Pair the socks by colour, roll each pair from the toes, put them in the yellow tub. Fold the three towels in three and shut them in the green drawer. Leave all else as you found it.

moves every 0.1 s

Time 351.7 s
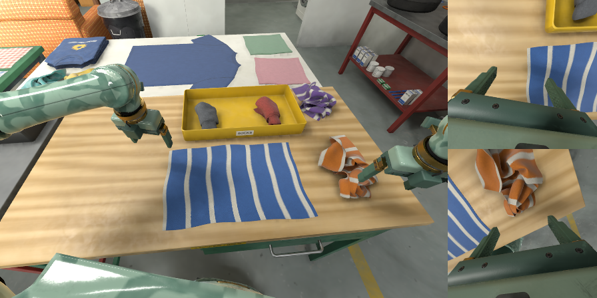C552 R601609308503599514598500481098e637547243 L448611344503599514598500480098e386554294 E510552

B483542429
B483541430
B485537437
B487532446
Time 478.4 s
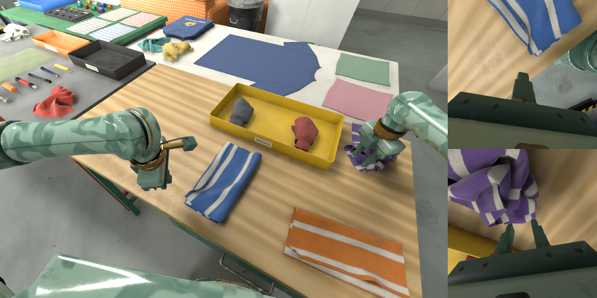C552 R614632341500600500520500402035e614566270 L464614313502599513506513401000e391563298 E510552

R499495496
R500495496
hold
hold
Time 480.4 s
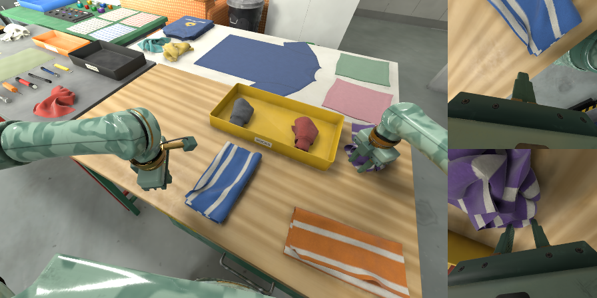C552 R614639340500600500527500404035e613569269 L464614313502599513506513401000e391563298 E510552

R501503500500500500490
R501503500500500500497
hold
hold
hold
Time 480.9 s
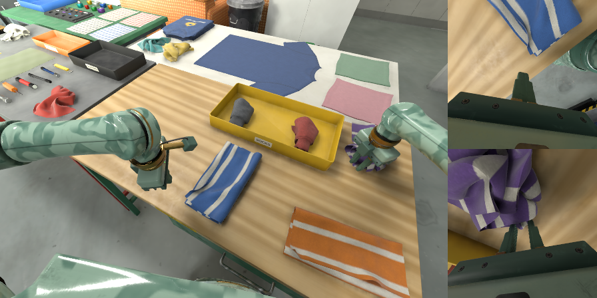C552 R614639340500600500527500404022e613569269 L464614313502599513506513401000e391563298 E510552

hold
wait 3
R500503499499500500490
hold
R501503500500500500500
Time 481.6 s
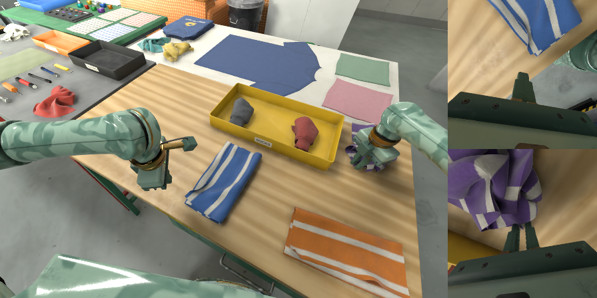C552 R614639340500600500527500404012e613569270 L464614313502599513506513401000e391563298 E510552

R501503499500500500497
hold
hold
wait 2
R500503499500500500495
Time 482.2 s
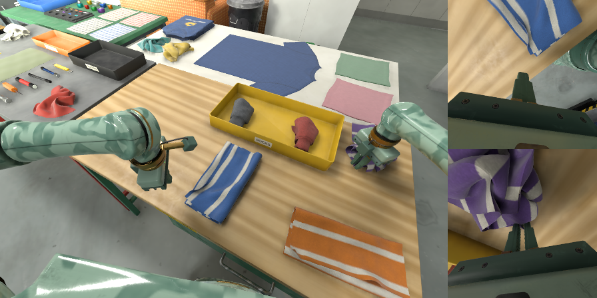C552 R614639340500600500527500404009e613569270 L464614313502599513506513401000e391563298 E510552

R500503499500500500495
hold
hold
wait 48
R499499497499499500500
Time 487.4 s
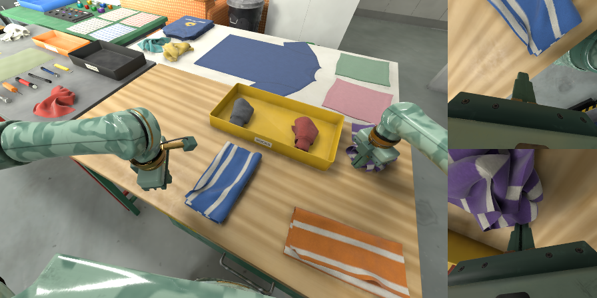C552 R614639340500600501527500404002e613569269 L464614313502599513506513401000e391563298 E510552

R496493494499498500500
R494487492500497500500
R494484490500496500500
R494483490500495501500
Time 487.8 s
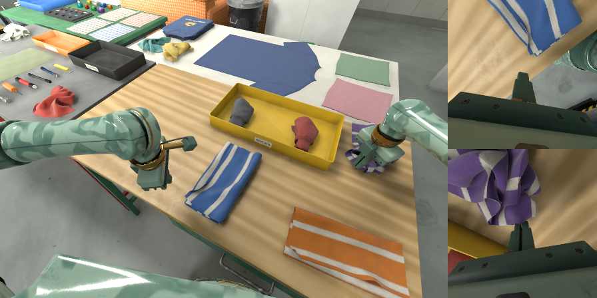C552 R612633337501600500532500405002e616568266 L464613313502599513506513401000e391563298 E510552

R494483491500494501500
R494483492500493500500
R494484492500492499500
R494484491501490499500
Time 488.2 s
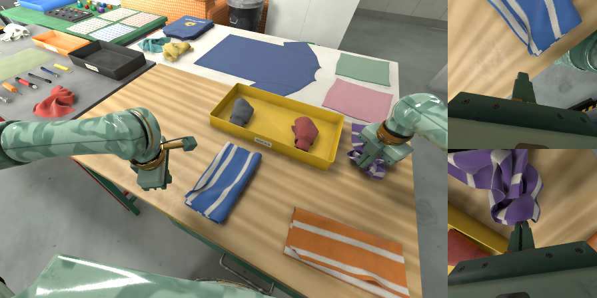C552 R609626333501600501543500410002e620565262 L464614313502599513506513401000e391563298 E510552

R494483492501488499500
R495483492501487499500
R495483492501486499500
R495484493502485498500
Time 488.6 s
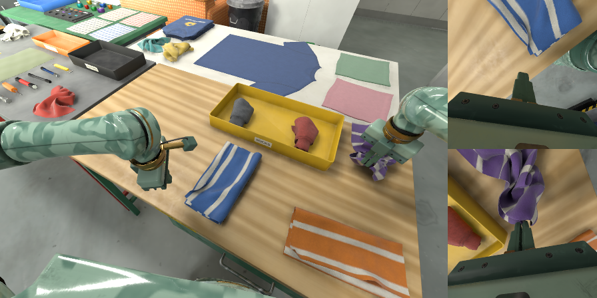C552 R606618329503600504561501421002e624562258 L464614313502599513506513401000e391563298 E510552

R495485494502486498500
R496486494501487499500
R497488495501488499500
R497491496501490499500
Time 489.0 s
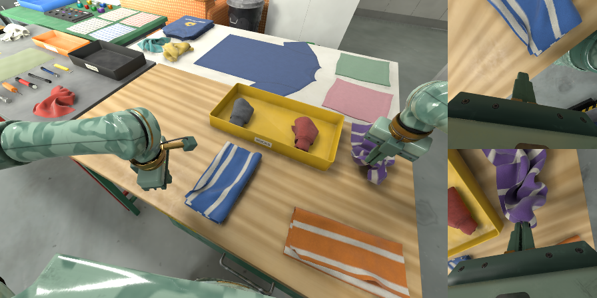C552 R605613327504600507575502434002e626560256 L464614313502599513506513401000e391563298 E510552

R498493497501493499500
R499496498500496500500
hold
hold
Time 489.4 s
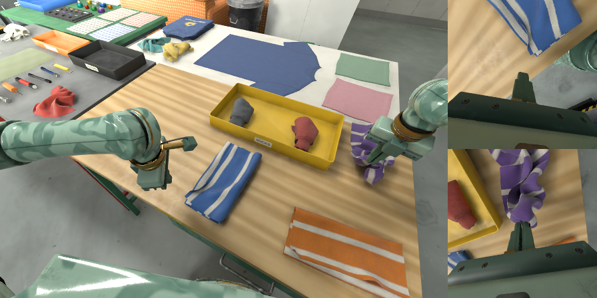C552 R604611327504600508579502438002e627559255 L464614313502599513506513401000e391563298 E510552

hold
hold
R500496499501497499500
R500493497501493498500
R501490496501491497500
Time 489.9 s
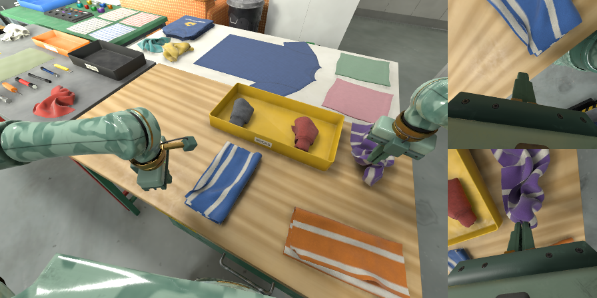C552 R604610326505599509582501443002e627559254 L464614313502599513506513401000e391563298 E510552

R500487496502490497500
R500485495502488496500
R500484494502486496500
R499483494502486496500
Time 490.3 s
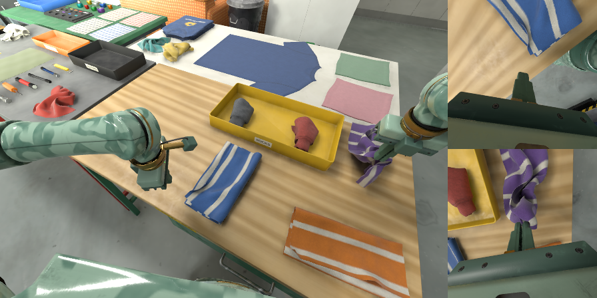C552 R604604324509599513591497458002e629556252 L464614313502599513506513401000e391563298 E510552

R499482494502485495500
R499481494502484495500
R499479494502484495500
R498478494502484495500
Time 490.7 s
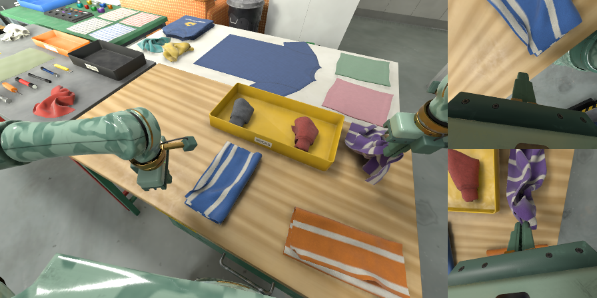C552 R604595322513597519598491481002e631553249 L464614313502599513506513401000e391563298 E510552

R498479493502484495500
R498479493502484495500
R497478494502484495500
R497478494503486494500
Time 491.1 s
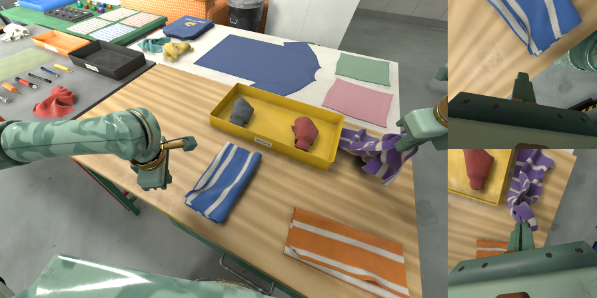C552 R603586319515595526598483505002e633549246 L464614313502599513506513401000e391563298 E510552

R497478494503487493500
R498477494503487491500
R497476494504487490500
R496474493504487490500
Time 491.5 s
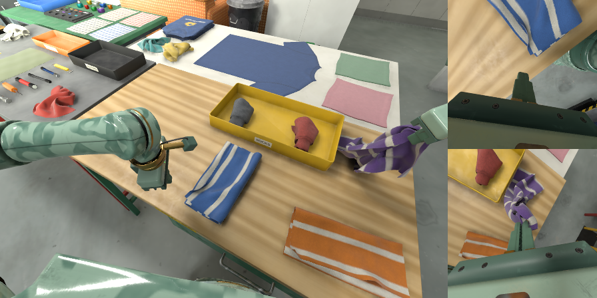C552 R602575316521591535592470524002e634546244 L464614313502599513506513401000e391563298 E510552

R497474493504488490500
R497473493504488490500
R496472493503487490500
R496472493503487491500
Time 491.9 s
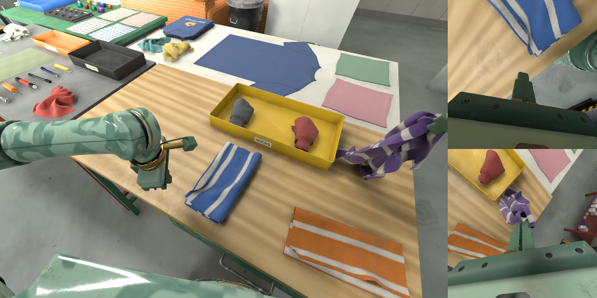C552 R600563313527585545580454539002e635542243 L464614313502599513506513401000e391563298 E510552

R496473494504488491500
R497473494504489491500
R497471494504489490500
R497470495504491490500
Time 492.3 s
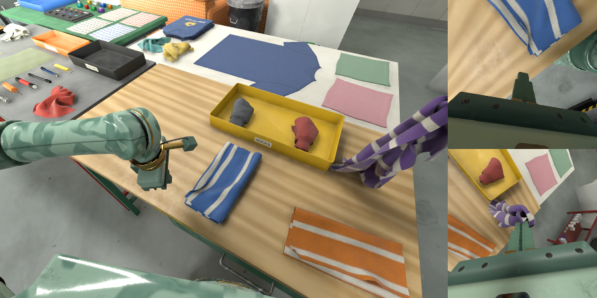C552 R599551311530578555565441549002e635537241 L464614313502599513506513401000e391563298 E510552

R496469496505493489500e498490507
R496467496506493488500e497490508
R495465496506492487500e496484507
R495464496506493488500e497479504
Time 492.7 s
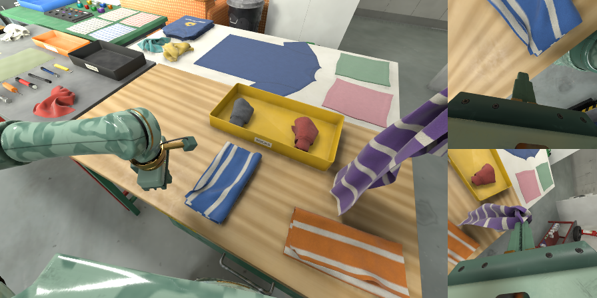C552 R597537309536567565547427550002e634532244 L464614313502599513506513401000e391563298 E510552

R495466497505494489500e497479501
R495470497504494490500e499480497
R496474497504495491500e498483497
R497479498504496493500e498489499
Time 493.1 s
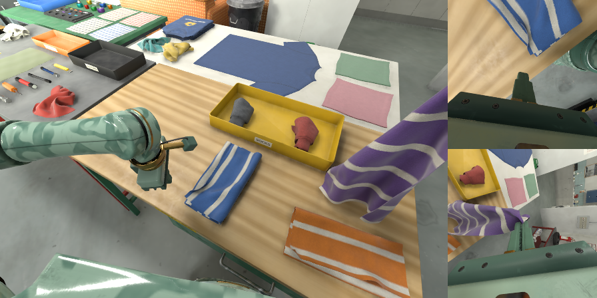C552 R595524308539558572532418548002e633523244 L464613313502599513506513401000e391563298 E510552

R497485499503497496500e499493499
R498492499
R500497500500500499500
R500499500500500499500
